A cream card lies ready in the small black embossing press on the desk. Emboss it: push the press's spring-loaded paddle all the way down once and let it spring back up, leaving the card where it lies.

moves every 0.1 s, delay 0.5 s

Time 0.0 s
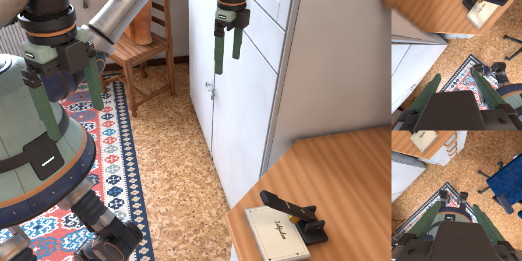C541 R453588359500600500446500416080e403561319 L521608441500600500446500416080e472566490

hold
R500502500 L500502500
R500509500e500509500 L500509500e500509500
R500517500e500518500 L500517500e500518500
R500524500e500523499 L500524500e500523500
R500527500e500524497 L500527500e500523502
R500525500e500522498 L500525500e500522501
R500521500e500521500 L500521500e500521500
R500518500e500520501 L500519500e500520500
R500518500e500520501 L500518500e500520499
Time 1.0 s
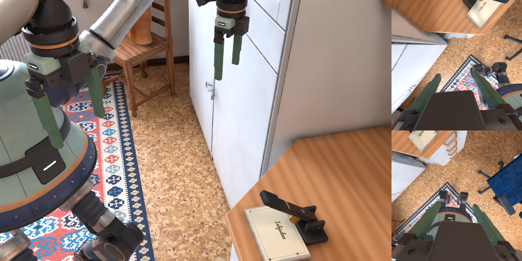C541 R453593359500600500446500416080e403565319 L521613441500600500446500416080e472570490

R500513500e500517504 L500513500e500517498
hold
hold
hold
hold
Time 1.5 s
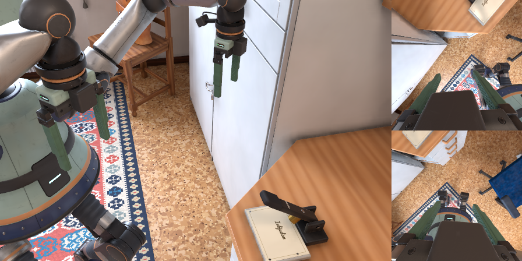C541 R453605359500600500446500416080e403576318 L521625441500600500446500416080e472582490

hold
L503502491498502499460
L507504482497504497460
L510505476496506496460
L512506473495507496460
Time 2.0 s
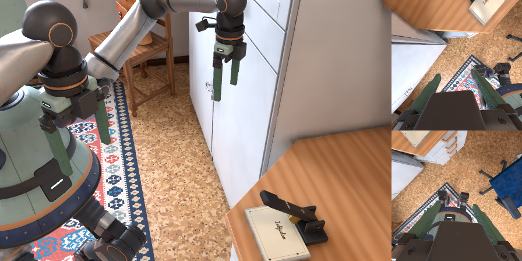C541 R453607359500600500446500416080e403581319 L521627441500600500446500416080e472586490

L513506468494507495460
L514507465494507495460
L514506463493508494460
L514506462492509494500
L514507460492509493500
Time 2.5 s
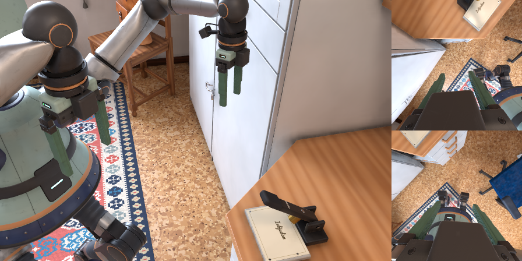C541 R453608359500600500446500416080e403581319 L524629433504600495440498420054e474586487

L515508458492509493500
L516508459492509494500
L516508460492509494500
L515507460493509493500
L513506460493509493500
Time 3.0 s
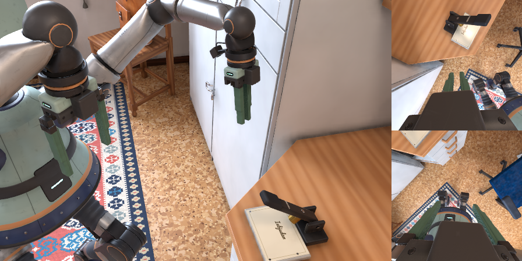C541 R453608359500600500446500416080e403581319 L532633414512598481429495430009e478586479

L513504461493509494500
L513504465493508495500
L512505468493507495500
L511505470494506495500
L510505474495506495500
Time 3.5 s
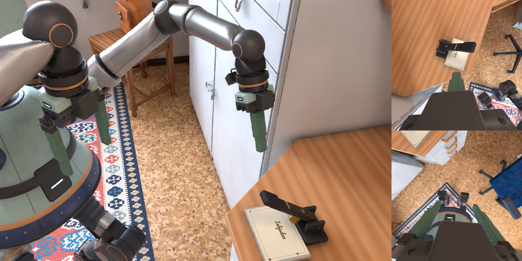C541 R453608359500600500446500416080e403581319 L540637392519592466417496444000e484588469

L507505478496505496500e508512489
L504503487
hold
hold
hold
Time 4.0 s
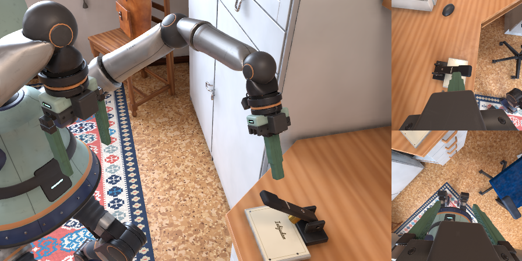C541 R453608359500600500446500416080e403581319 L546639373521586453410498456000e489593458

L500505500
L499510500
L499513501
L498514501
L499514500
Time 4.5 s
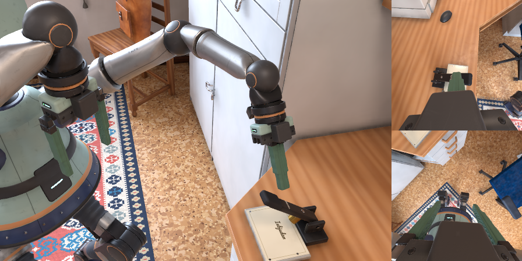C541 R453608359500600500446500416080e403581319 L548641369522584450409500459000e491596455

L499513499
L496511498
L493510498
L492511499
L492512499
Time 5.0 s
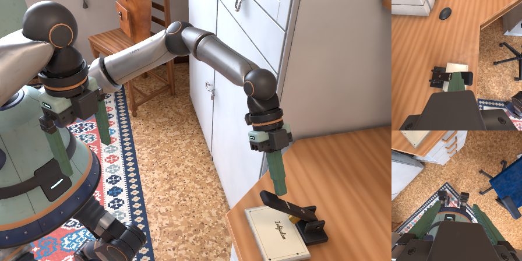C541 R453608359500600500446500416080e403581319 L547645369522584450409500459000e492597456

L492513499
L493513499
L493513500
L494513500
L494513500
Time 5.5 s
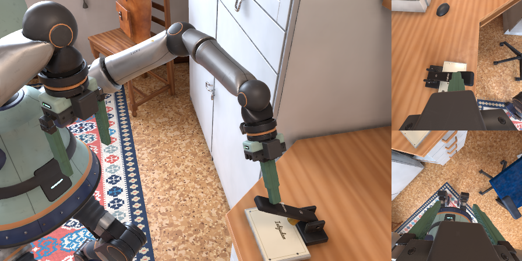C541 R453608359500600500446500416080e403581319 L544652368522584450409500459000e492598457

L494514499
L495513498
L496512497
L497511498
L497510499
